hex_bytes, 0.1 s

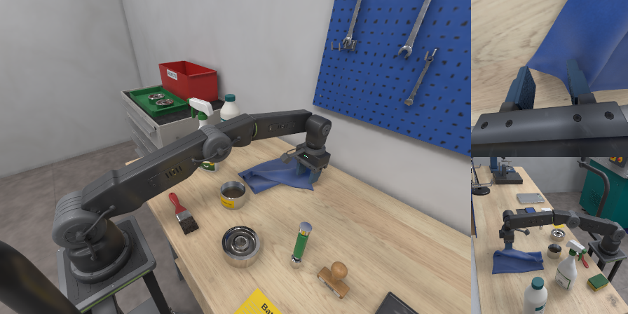R 246 460 566, 0 100 0, -52 0 85, 45. Camera 505, 0 56 83, 100 0 0

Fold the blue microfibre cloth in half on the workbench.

801800860800800800850
